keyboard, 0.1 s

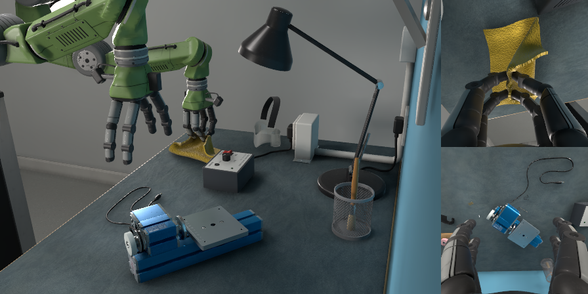R -163 313 803, 0 100 0, 39 0 92, 126, tips 18 -74 147, 18 74 147, -18 74 147, -18 -74 147. L -81 493 1293, 0 100 -1, -64 -1 -77, 0, tips 19 1 147, 18 -15 146, -18 -15 145, -18 1 145. Camera 555, -1 38 92, 100 4 0

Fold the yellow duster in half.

L> d5 f6 w6
